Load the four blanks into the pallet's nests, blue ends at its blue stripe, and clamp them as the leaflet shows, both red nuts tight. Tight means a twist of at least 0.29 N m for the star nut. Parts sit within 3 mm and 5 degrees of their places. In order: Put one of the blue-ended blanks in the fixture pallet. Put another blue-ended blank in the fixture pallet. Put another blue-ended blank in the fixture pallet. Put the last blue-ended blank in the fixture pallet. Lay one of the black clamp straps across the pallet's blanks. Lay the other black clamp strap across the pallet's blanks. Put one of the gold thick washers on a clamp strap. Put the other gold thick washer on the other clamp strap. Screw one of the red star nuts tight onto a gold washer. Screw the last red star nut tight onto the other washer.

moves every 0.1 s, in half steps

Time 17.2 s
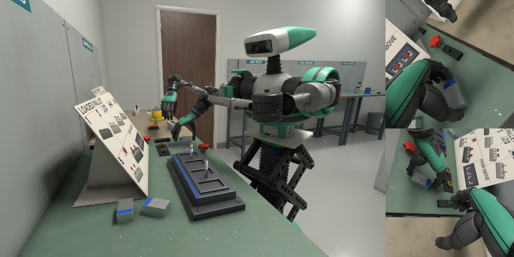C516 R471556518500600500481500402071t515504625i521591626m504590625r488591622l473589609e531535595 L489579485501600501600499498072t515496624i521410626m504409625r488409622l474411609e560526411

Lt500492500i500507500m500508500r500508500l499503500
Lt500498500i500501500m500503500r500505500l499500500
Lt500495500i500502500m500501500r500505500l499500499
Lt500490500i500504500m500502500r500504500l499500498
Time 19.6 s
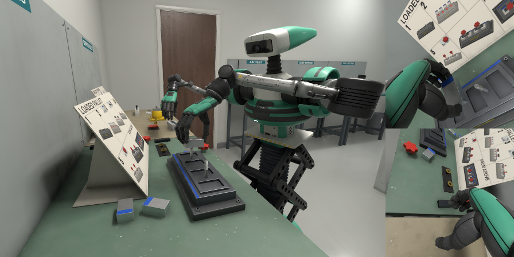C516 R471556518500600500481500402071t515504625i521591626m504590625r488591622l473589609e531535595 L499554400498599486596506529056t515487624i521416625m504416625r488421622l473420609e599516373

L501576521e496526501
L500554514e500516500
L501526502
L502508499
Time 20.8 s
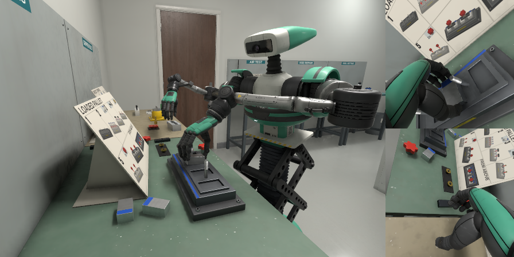C516 R471556518500600500481500402071t515504625i521591626m504590625r488591622l473589609e531535595 L500567403497599485596507528056t515487624i521416625m504416625r488421622l473420609e600522373

L503502505509500499500
L502504499517500496500
L501504494521500496500
L499504496521500496500
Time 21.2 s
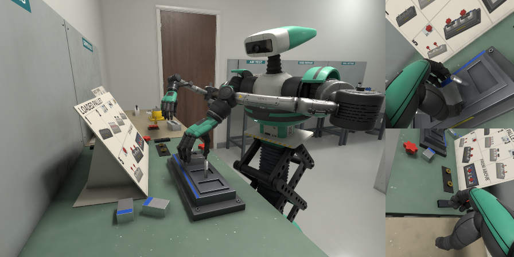C516 R471556518500600500481500402071t515504625i521591626m504590625r488591622l473589609e531535595 L500568403499600496596503529055t515486624i521416625m504415625r488421622l473420609e601523373

L501504497
L500504500506500498500
L500502500
L499502498
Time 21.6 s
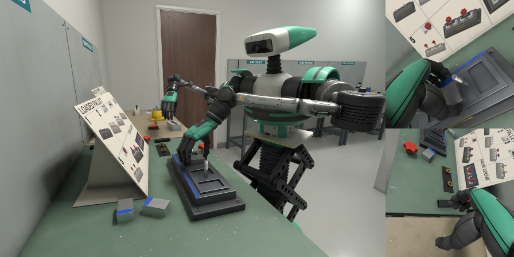C516 R471556518500600500481500402071t515504625i521591626m504590625r488591622l473589609e531535595 L500569402500600500596500529055t515486624i521416625m504416625r488421622l473420609e602524372

L499500498
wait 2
Lt501494500i500504500m500503500
Lt500499500i500499500m500500501
Lt500501500m500499500r500499500l500499500
Lt500501500i500498500m500498500r500498500l500498500
L500502500t500502500i500498500m500497499r500497500l500497500
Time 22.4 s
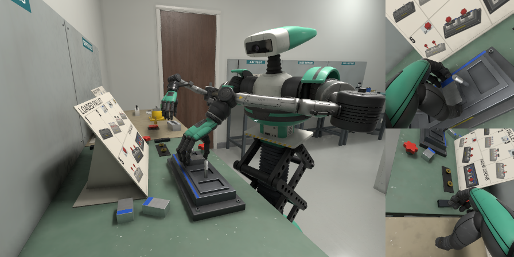C516 R471556518500600500481500402071t515504625i521591626m504590625r488591622l473589609e531535595 L500569402500600500596500529059t515489624i521414625m504414626r488420622l473418609e602524372

Lt500502500i500497500m500497500r500496500l500496500
L500500500t500502500i500499500m500499500
Lt500504500m500501500r500496500l500497500
L501484504t500507500i500497500m500498500r500492500l500493499
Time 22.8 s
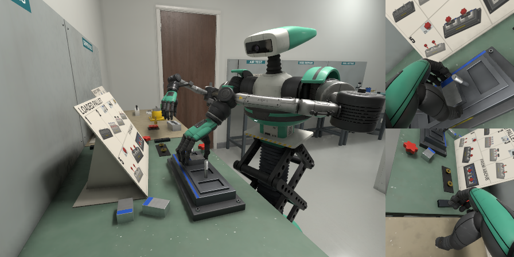C516 R471556518500600500481500402071t515504625i521591626m504590625r488591622l473589609e531535595 L500569402500600500596500529064t515492624i521413625m504413625r488416622l473414609e602524372

L502460513500502500500
L504450536498520501500e497476499
L507464569500548500500l500499500
L510482592500570500500
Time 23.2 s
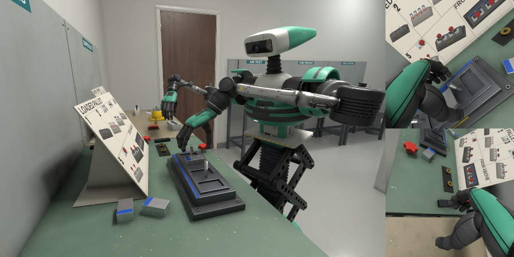C516 R471556518500600500481500402071t515504625i521591626m504590625r488591622l473589609e531535595 L501561412499600500600501507072t515497624i521410625m504410625r488410622l472408608e601520373

L509492594500582500500
L510494589500586500500
L510498584501588497500
L507498581501588497500l500499500
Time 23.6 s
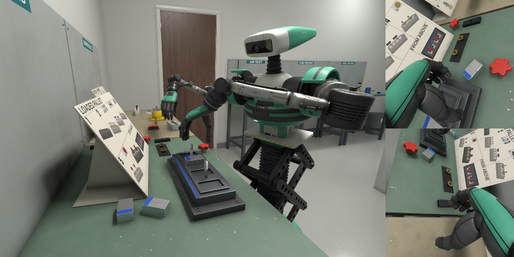C516 R471556518499600500481500402071t515504625i521591626m504590625r488591622l473589609e531535595 L503560431500600500586500449072t515497624i521409625m504410625r488410622l472408608e596523374

L506500579502590499500e448514527
L506500579502588499500
L507502581502588499500
L508502586502588499500
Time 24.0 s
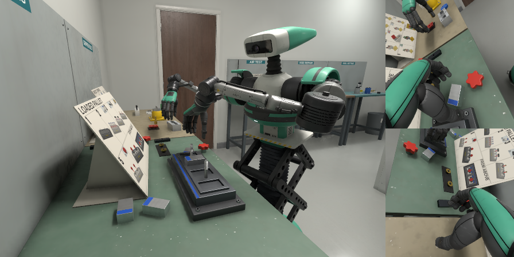C516 R471556518499600500481500402071t515504625i521591626m504590625r488591622l473589609e531535595 L504560447500600501538500408072t515497624i521409625m504410625r488410622l472407608e584526382

L508504590500588500500
L508508590500580500500
L507510588500566500500e436496570
L506514575500544500500e454500558
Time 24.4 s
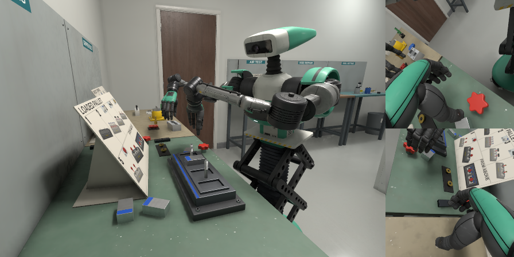C516 R471556518500600500481500402071t515504625i521591626m504590625r488591622l473589609e531536595 L506562466501600500486500401072t515497624i521409625m504410625r488410622l472407608e569528396

L505516556500520500500e474504536
L506514534
L504508514
R502498499
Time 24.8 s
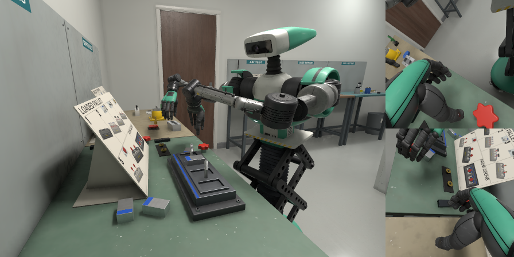C516 R471556518500600500481500402071t515504625i521591626m504590625r488591622l473589609e531536595 L507564472501600500482501402072t515497624i521409625m504410625r488410622l472407608e565529401

hold
hold
B502501500
B509504500
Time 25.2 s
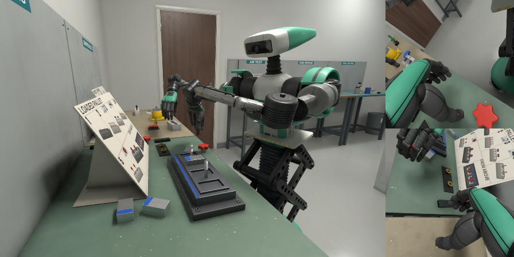C516 R471556518499600500481500402071t515504625i521591626m504590625r488591622l473589609e531536595 L507564472501600500482500402072t515497624i521409625m504410625r488410622l472407608e565529401

L499500498 B518508500
L496502493500500500500 B526512500
B532515500
B536517500
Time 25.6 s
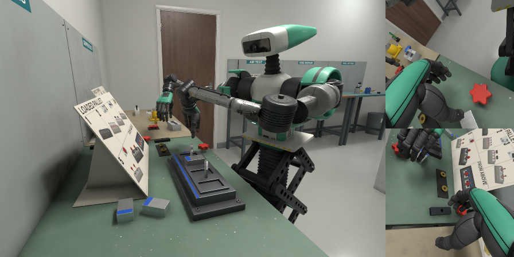C516 R465556506500600500481500402071t515504625i521591626m504590625r488591622l473589609e526536586 L500564460501600500482500402072t515497624i521409625m504410625r488410622l472407608e560529391

B535517500
L501498502 B532515499
B526512499
B519509500
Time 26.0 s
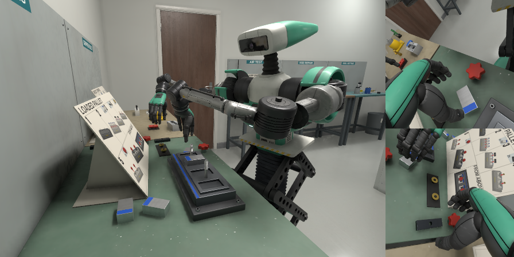C516 R458556494500600500480500402071t515504625i521591626m504590625r488591622l473589609e519536573 L494564448501600500482501402072t515497624i521409625m504410625r488410622l472407608e553529378

hold
hold
hold
hold
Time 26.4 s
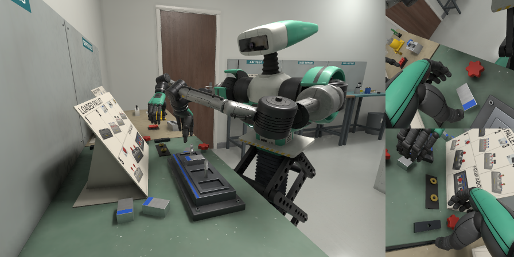C516 R458556494499600500480500402071t515504625i521591626m504590625r488591622l473589609e518536571 L494564448500600500482500402072t515497624i521409625m504410625r488410622l472407608e552529376

hold
hold
hold
hold
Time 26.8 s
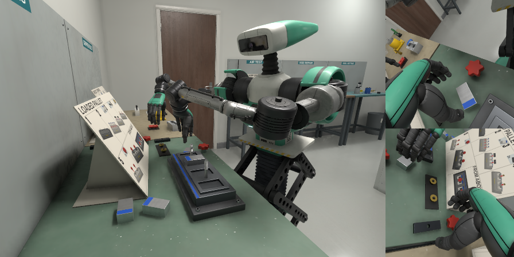C516 R458556493500600500481500402071t515504625i521591626m504590625r488591622l473589609e518536571 L493564447501600500482500402072t515497624i521409625m504410625r488410622l472407608e552529376

L504506502501500509500t500498500i500502500m500502500r500502500l500502501
L507514500504500517500t500496500i500503500m500501500
L508518497505500530500t500498500i500502500m500501500
L508518497508500538500
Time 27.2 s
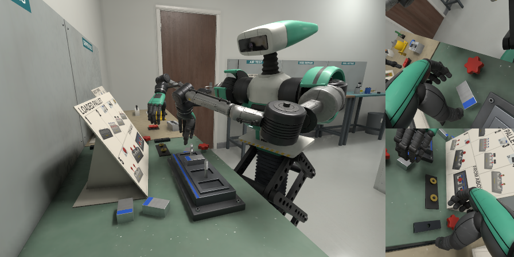C516 R458556493500600500481500402071t515504625i521591626m504590625r488591622l473589609e518536571 L494567447485599503482500402068t515494624i521412625m504411625r488411622l472409609e556531372

L509514499506502532500
L506512501504502517500
hold
hold
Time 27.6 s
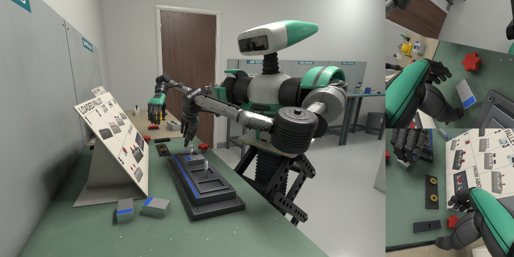C516 R458556493500600500480500402071t515504625i521591626m504590625r488591622l473589609e518536571 L494569448474596505481500402068t515494624i521412625m504411625r488411622l472409609e561535367

L500500500
hold
L502504499
L501520497
L498538497502498499500
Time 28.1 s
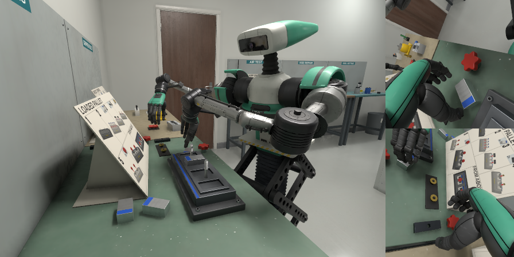C516 R458556493499600500480500402071t515504625i521591626m504590625r488591622l473589609e518536571 L494570447474596505481500402068t515494624i521412625m504411625r488411622l472409609e561535367

L499544498
L500538500
L500526500
L500518500t500497500i500504500m500503500r500503500l500503501e502500499
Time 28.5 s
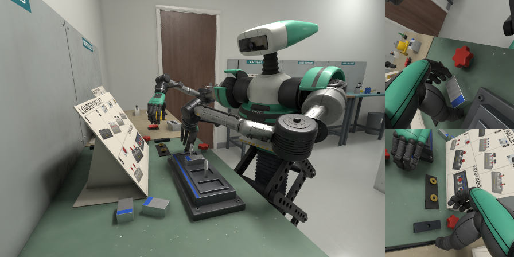C516 R458556493500600500480500402071t515504625i521591626m504590625r488591622l473589609e518536571 L494578447475597506482501402068t515494624i521412625m504411625r488411622l472409609e562540368

Lt500495500i500506500m500505500r500505500l500505501e501496497
Li500506500m500505500r500505500
L503500501t500495500i500506500m500505500r500505500l500503500
Lt500496500m500505500r500504500l500503499
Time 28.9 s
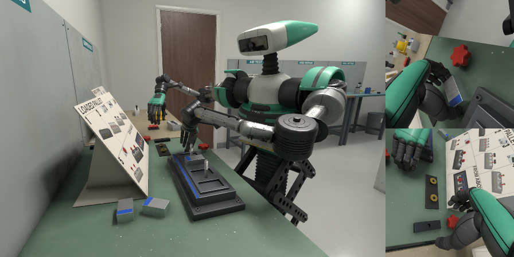C516 R458556493500600500480500402071t515504625i521591626m504590625r488591622l473589609e518536571 L494579447475597506482501402058t515490624i521417625m504416625r488417622l472415610e562539367

Lt500497500i500502500m500501500r500505500l500506499
Lt501492500i500504500
Lt501487499i500506500m500501499
L500494500500502500500t501486499m500502499
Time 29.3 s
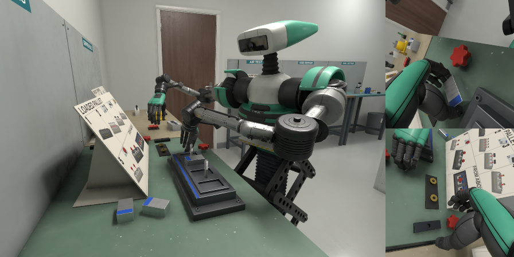C516 R458556493500600500480500402071t515504625i521591626m504590625r488591622l473589609e518536571 L494580447475597506482501402056t515489624i521418625m504417625r488421622l472420609e562539367

L501474497500508500500i500508500m500504500r500502500l500501500
L500448493501520502500i500510499m500505499
L500436478502540503500r500502500
L501436461505560504500m500505499
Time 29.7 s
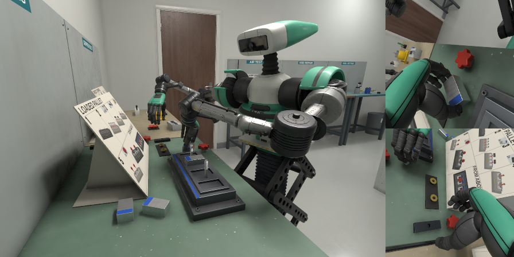C516 R458556493500600500480500402071t515504625i521591626m504590625r488591622l473589609e518536571 L494571445475596510468501405055t515488624i521418625m504418625r488423622l472421609e560536368

L501446447509570506500t501487499
L501456440513574506500
L501470432515576505500e476474522
L499480429514574503500e472454523
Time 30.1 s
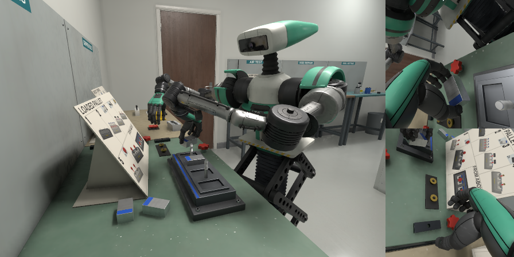C516 R458556493500600500480500402071t515504625i521591626m504590625r488591622l473589609e518536571 L495562434480593531425506434055t515489625i521418625m504418625r488424622l472421609e556533372

L499490429508566502500e474444522
L500498431504556499500e476448522
L500508445500536500500e487464513
L501516461499518498500e494484506
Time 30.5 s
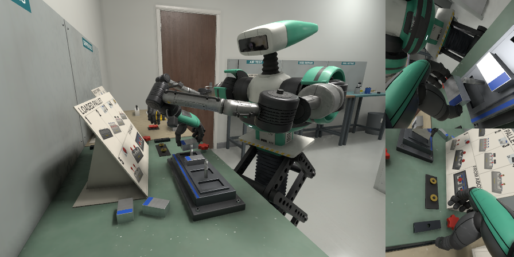C516 R458556493500600500480500402071t515504625i521591626m504590625r488591622l473589609e518536571 L495561421493591541406508468055t515489625i521419625m504418625r488424622l472421609e552524375

L503512479
L502504492
L502500499498500501500
L500500500
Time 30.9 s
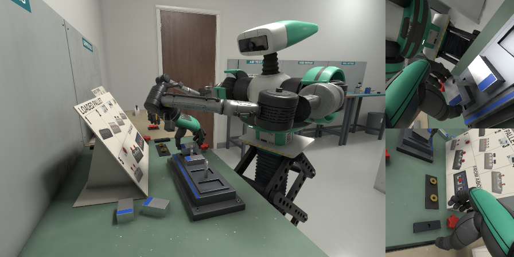C516 R458556493500600500480500402071t515504625i521591626m504590625r488591622l473589609e518536571 L495563418495591541405508471055t515489625i521419625m504418625r488424622l472421609e552523375

L500502500
L498510501497500499500
L498518501497502499500
L497516499497502499500
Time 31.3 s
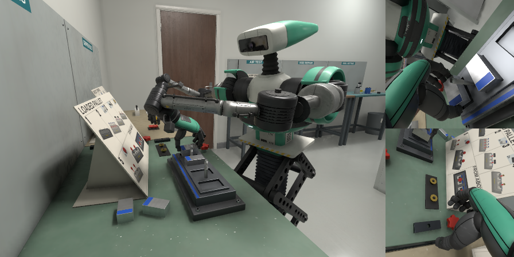C516 R458556493500600500480500402071t515504625i521591626m504590625r488591622l473589609e518536571 L495565418495592539405508471055t515489625i521419625m504418625r488424622l472421609e552524376

L497508495
L495500492
L496500491
L497500495492500503500
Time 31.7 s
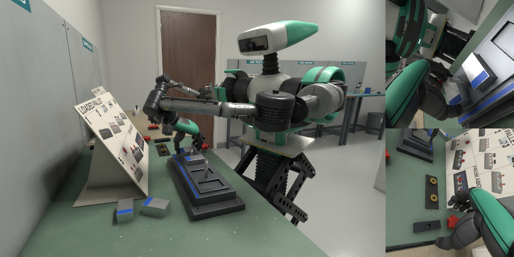C516 R458556493499600500480500402071t515504625i521591626m504590625r488591622l473589609e518536571 L494567417496592539404508472055t515488625i521418625m504417625r488424622l472421609e551524377

L498504501483500504500
L498504504479498504500e497474502
L499506506479498504500
L501504502485500503500t500489499e498476501
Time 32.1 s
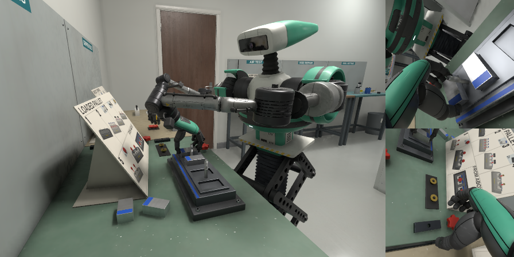C516 R458556493499600500480500402071t515504625i521591626m504590625r488591622l473589609e518536571 L494568418493596527404502470055t515487625i521417625m504416625r488424622l472421609e551521377

L500504500
L500500500
L501500502
hold
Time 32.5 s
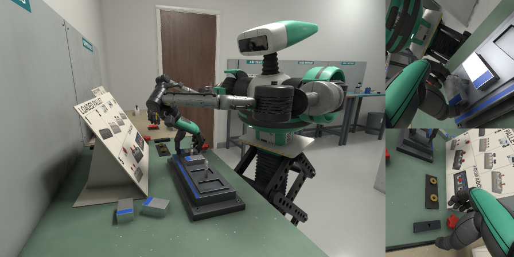C516 R458556493500600500481500402071t515504625i521591626m504590625r488591622l473589609e518536571 L494568418493597524404501471055t515487625i521417625m504417625r488424622l472421609e551519377

hold
hold
Lt500494500i500505500m500503500
Lt499500500i499500500m499500500
Lt500501500i500499500m500499500r500499500l500499500
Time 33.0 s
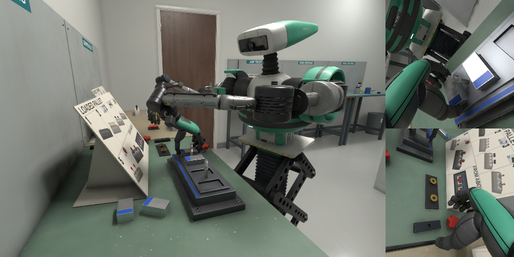C516 R458556493500600500480500402071t515504625i521591626m504590625r488591622l473589609e518536571 L495568418493597524404501471058t515489625i521416625m503416625r488424622l472421609e551519377

Lt500501500i500498500m500498500r500498500l500498500
Lt500502500i500498500m500498500r500497500l500497500
Lt500503500i500497500m500497500r500496500l500496500
hold
Lt500503500i500499500m501500500r500492500l500493500
L500484500t500496500i500505500m501505500r500501500l500501500
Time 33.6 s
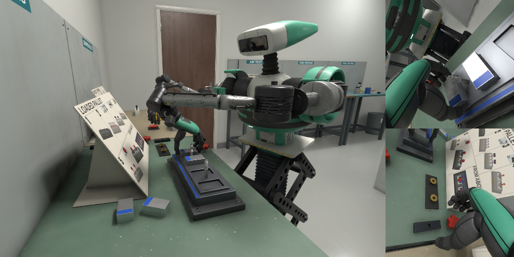C516 R458556493500600500480500402071t515504625i521591626m504590625r488591622l473589609e518536571 L494568418493597524404501471064t515492625i521413625m504413625r488418622l472415609e551519377

L498456501r500502500
L494434487500482500500t500496500i500505500m500505500
L489432462500450500500t500496500i500499500m500504500l500501500e526470464
L487446437499424498500i500502500m500501500e547474441
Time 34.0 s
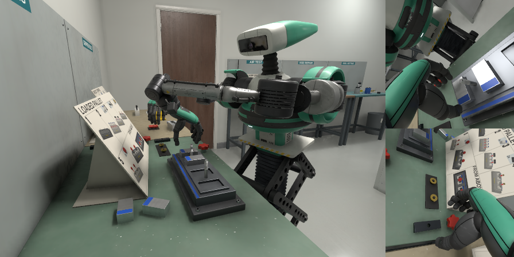C516 R458556494500600500481500402071t515504625i521591626m504590625r488591622l473589609e518536571 L493557415490597523410501456054t515488625i521418625m504419625r488420622l472418609e553515375

L490460426499412498500t500499500i500502500m500502500e557482430
L490476426498406497500t500498500i500502500e566492429
L487484429498404497500t500493499i500504500m500503500e567494435
L485490433497404495500t500498500i500502500m500501500e567492445
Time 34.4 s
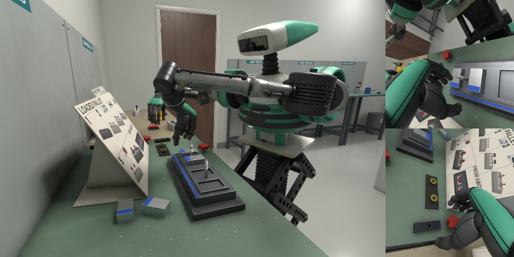C516 R458556493500600500480500402071t515504625i521591626m504590625r488591622l473589609e518536571 L490552399481598510456501410049t515484625i521420625m504421625r488420622l472418609e566512361

L484494434498404494500t500501500i500501500e565490453
L482498435500404493500m500499500e559488462
L477500436500404493500e559486469
L476502437503404493500e547482477
